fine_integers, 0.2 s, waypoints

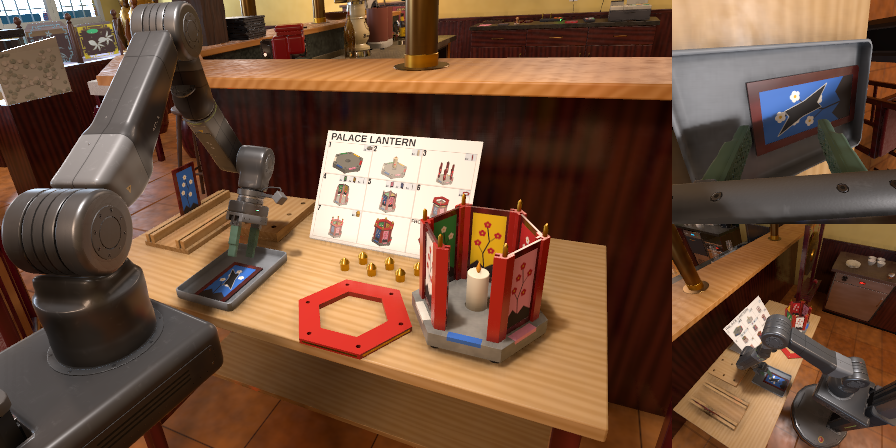R 490 141 54, -50 -6 -87, -86 -12 50, 64. Base. Camera -222 -630 610, 74 51 -44, 54 -84 -7
49016,14058,5351,20402,-17867,-4922,6398,0,0,0

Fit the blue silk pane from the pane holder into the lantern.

50217,16390,10306,23009,-16282,-3312,3684,9,46,-3
